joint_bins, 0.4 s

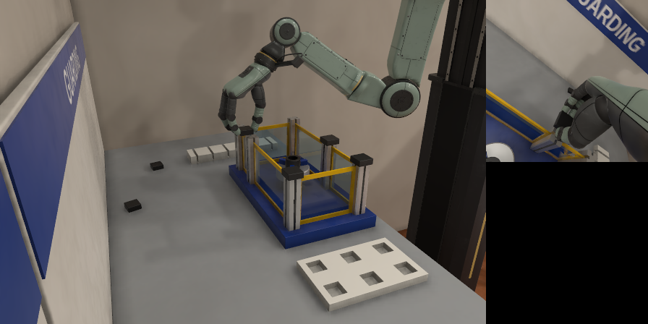R joints 18 0 126 16 -91 -21, 523 -71 203, 2 0 -100, 99 13 2, 31, tips 20 29 149, 27 79 150, 5 79 150, -16 73 145. Torso joints 804. Base. Camera 742 873 532, -20 -89 -41, -97 23 -4

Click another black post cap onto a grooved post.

134 121 132 131 129 125 37 128 128 128 128 128 128 128 128 128 128 128 128 128 128 128 128
